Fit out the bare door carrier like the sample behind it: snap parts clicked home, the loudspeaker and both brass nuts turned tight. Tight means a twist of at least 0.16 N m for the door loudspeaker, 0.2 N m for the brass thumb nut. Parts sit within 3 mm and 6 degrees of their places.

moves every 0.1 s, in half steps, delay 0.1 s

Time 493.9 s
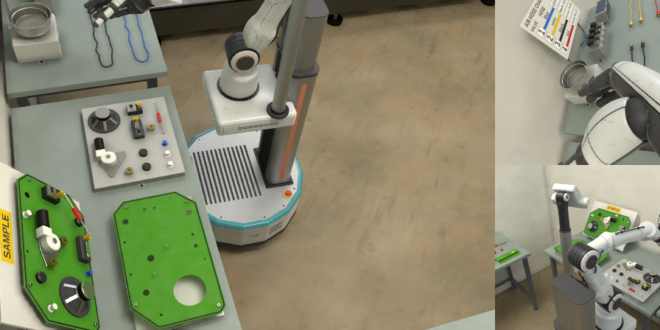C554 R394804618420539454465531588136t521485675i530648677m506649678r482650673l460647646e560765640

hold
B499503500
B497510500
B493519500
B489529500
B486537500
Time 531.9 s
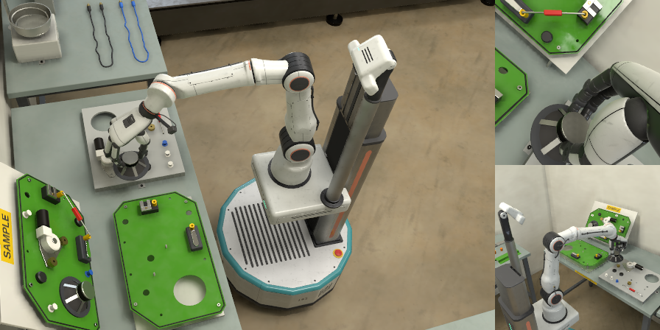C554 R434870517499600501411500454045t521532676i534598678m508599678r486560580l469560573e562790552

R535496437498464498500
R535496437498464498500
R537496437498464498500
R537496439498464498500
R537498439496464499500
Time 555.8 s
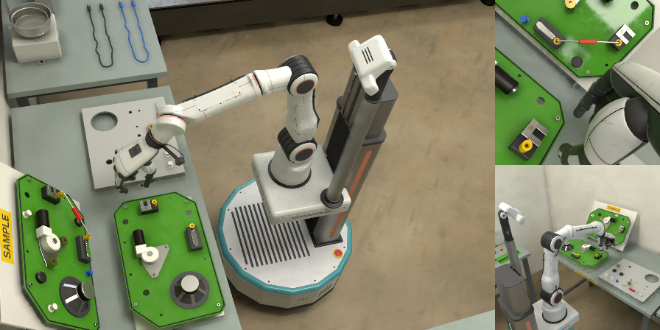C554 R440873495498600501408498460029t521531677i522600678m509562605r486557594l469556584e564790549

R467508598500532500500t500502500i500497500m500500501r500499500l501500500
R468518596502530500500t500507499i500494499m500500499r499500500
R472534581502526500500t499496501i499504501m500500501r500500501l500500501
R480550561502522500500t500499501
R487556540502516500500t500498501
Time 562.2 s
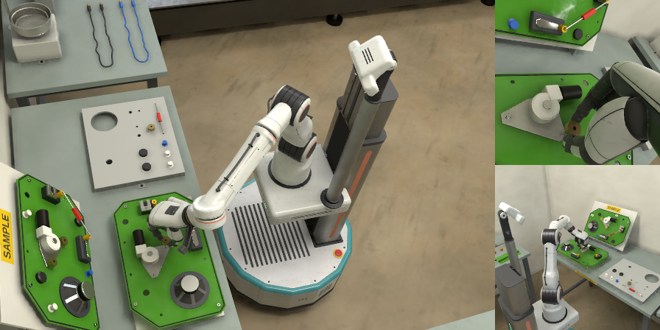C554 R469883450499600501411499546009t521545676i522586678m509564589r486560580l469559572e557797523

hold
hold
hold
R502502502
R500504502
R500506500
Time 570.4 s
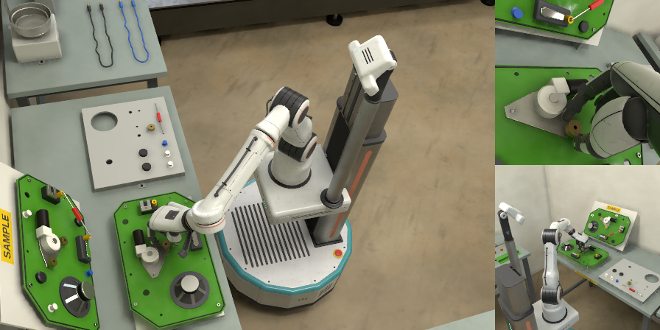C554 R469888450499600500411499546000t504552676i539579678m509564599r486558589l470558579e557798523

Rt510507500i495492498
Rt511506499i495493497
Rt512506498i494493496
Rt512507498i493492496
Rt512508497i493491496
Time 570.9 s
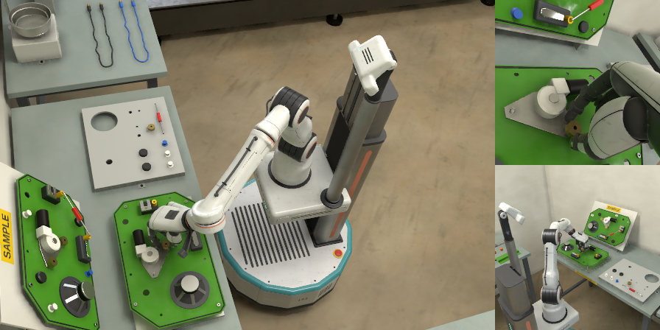C554 R469888450499600500411499546002t509549677i534583678m509564599r486558589l470558579e557798523

Rt513509497i494490496
Rt512511497i494489496
Rt511512497
Ri498488496
Rt502498499i498501499
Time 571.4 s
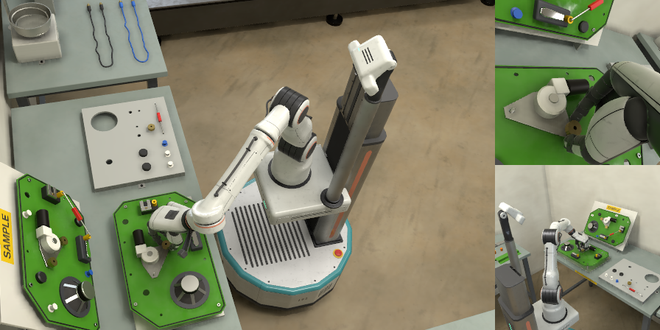C554 R469888450499600500411499546009t520545677i523587679m509564599r486558589l470558579e557798523

Rt501495499i499504499
Rt499496500i501503500
Rt493499500i507501500
Rt486504500i513496500
Rt484508500i515492500
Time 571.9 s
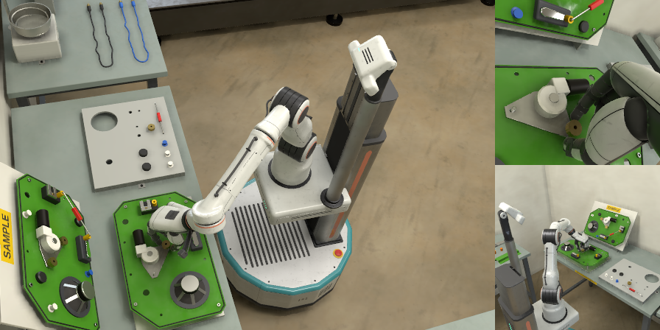C554 R469888449499600500411499546015t516541677i527591678m509564599r486558589l470558579e557798523

Rt489509500i510491500
Rt498509500i503491499
Rt506511499i496490498
Rt510512499i494489497
Rt511507499i495492497
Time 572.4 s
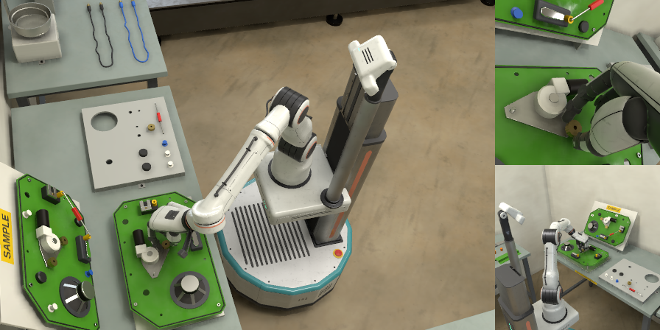C554 R469888450499600500411499546000t505553677i538579678m509564599r486558589l470558579e557798523

Ri495492497
Rt511506499i494492497
Rt512507498i494492496
Rt513508497i494492496
Rt513509497i493491496
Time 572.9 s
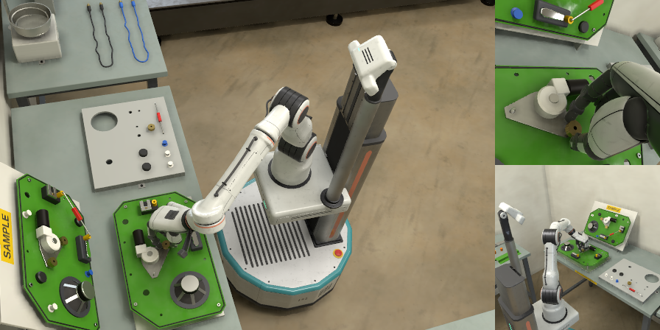C554 R469888450499600500411499546004t510548677i532584679m509564599r486558589l470558579e557798523

Rt513510497i493490496
Rt512511497i495488496
Rt510513496i497487496
Rt502499499i497500499
Rt500496499i499503499
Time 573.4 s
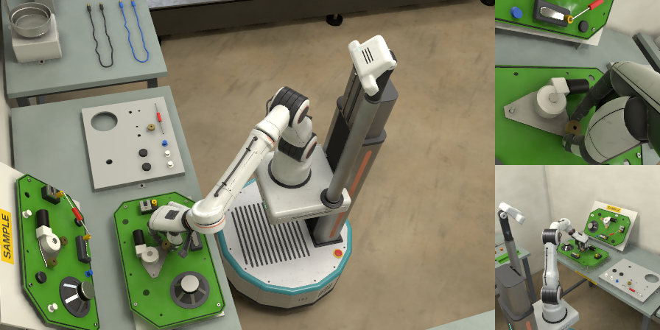C554 R469888450499600500411499546010t522544677i522588678m509564599r486558589l470558579e557798523

Rt499496500i500504500
Rt495498500i505502500
Rt489501500i511498500
Rt484506500i515494500
Rt486509500i513492500
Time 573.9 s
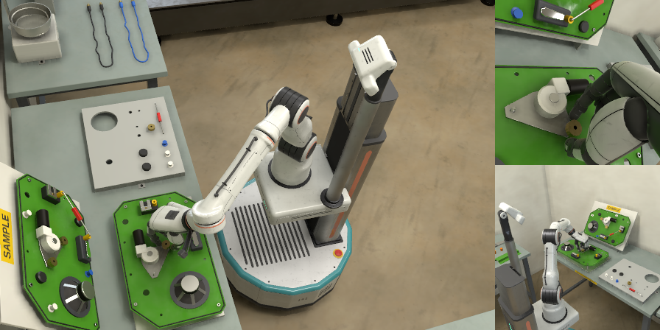C554 R469888449499600500411499546013t513542677i531589678m509564599r486558589l470558579e557798523

Rt494509500i506492500
Rt503510499i498490498
Rt509512499i494488497
Rt511508499i494491497
hold
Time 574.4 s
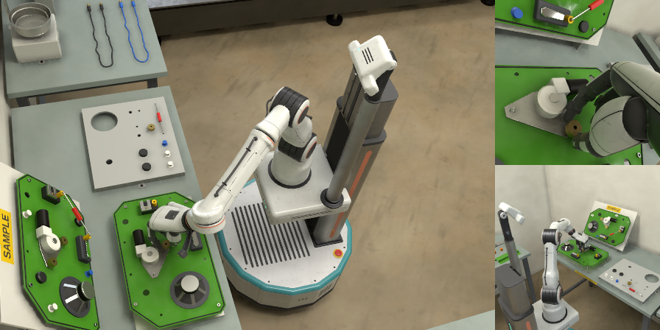C554 R469888449499600500411499546000t505552677i537580678m509564599r486558589l470558579e557798523

Rt511507499i495492497
Rt511507498i494492496
Rt512508497i493492496
Rt513509497i493491496
Rt512510497i493490496
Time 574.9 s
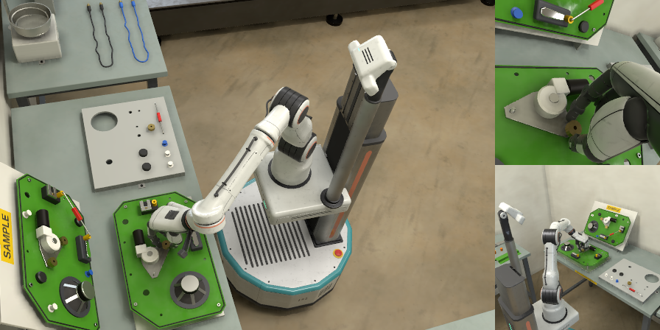C554 R469888450499600500411499546005t512547677i531584679m509564599r486558589l470558579e557798523

Rt511511497i494489496
Rt509512496i496488496
Rt503500499i497500499
Rt501498500i499502500
Rt500496500i500504500
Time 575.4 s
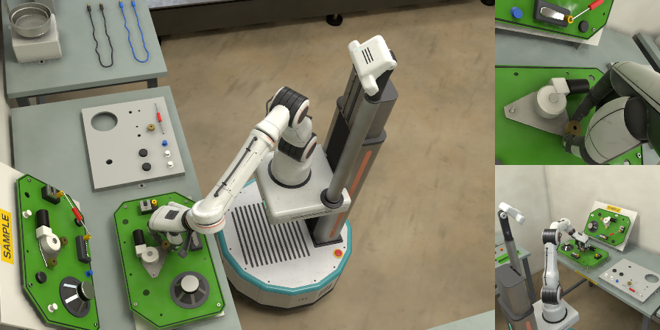C554 R469888450499600500411499546011t521544677i522589678m509564599r486558589l470558579e557798523

R502498502t498497500i502502500
Rt492499500i508500500
Rt486504500i514496500
Rt484508500i515492500
Rt490509499i509492499
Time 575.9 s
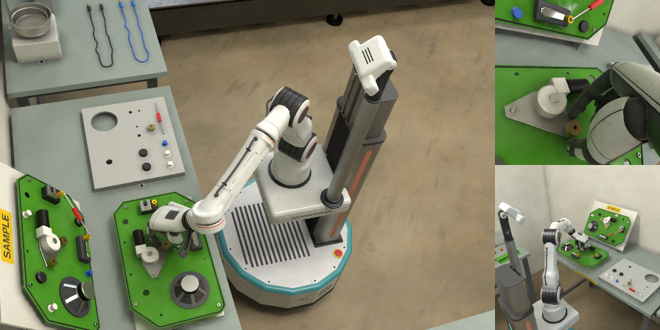C554 R469888450499600500411499546011t509543677i534588679m509564599r486558589l470558579e557798523

Rt499510499i501491498
Rt507511499i495489497
Rt510511499i494488497
Rt511507500i495492498
Rt511506499i495492497
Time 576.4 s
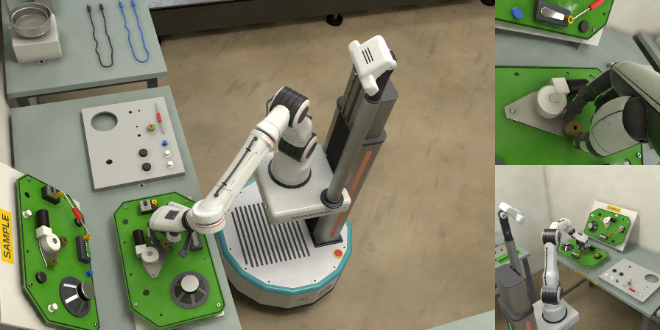C554 R469888450499600500411499546000t505553676i537579678m509564599r486558589l470558579e557798523

Rt512507499i495492497
Rt512507498i494492496
Rt513508497i493492496
Rt513509497i493491496
Rt512510496i493490496
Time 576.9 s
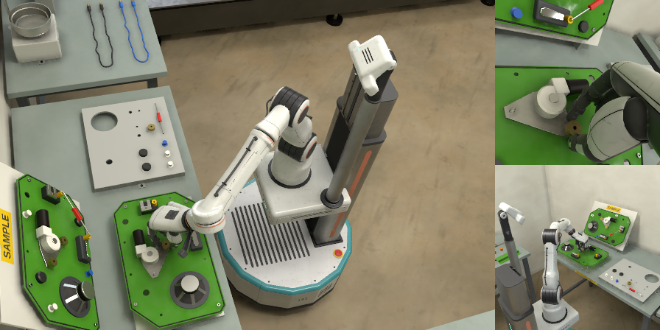C554 R469888450499600500411499546006t514547677i529585679m509564599r486558589l470558579e557798523

Rt511512496i495488496
Ri497488496
Rt503499500i498501500
Rt501496500i499504500
Rt500496500i501504500
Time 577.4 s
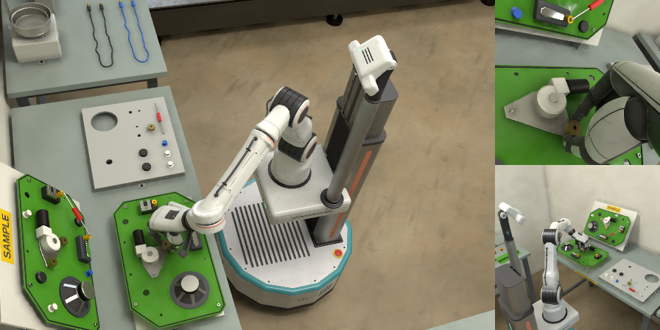C554 R469888450499600500411499546011t521544677i522589679m509564599r486558589l470558579e557798523

Rt495498500i506501500
Rt488502500i512497500
Rt484507500i515493500
Rt486508500i512492500
Rt495509500i504492499
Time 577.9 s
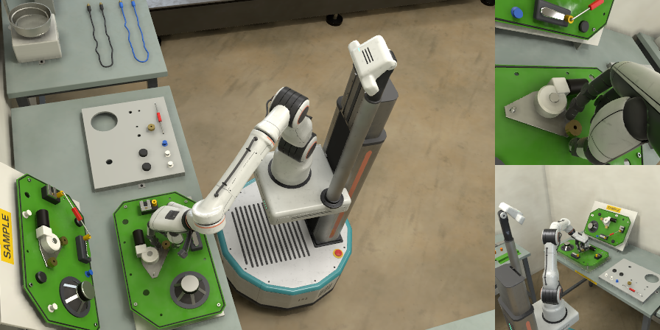C554 R469888450499600500411499546008t506545677i537586679m509564599r486558589l470558579e557798523

Rt505511499i497490498
Rt510512498i494488496
Rt511507499i495491497
Ri495492497
Rt511506499i494492497
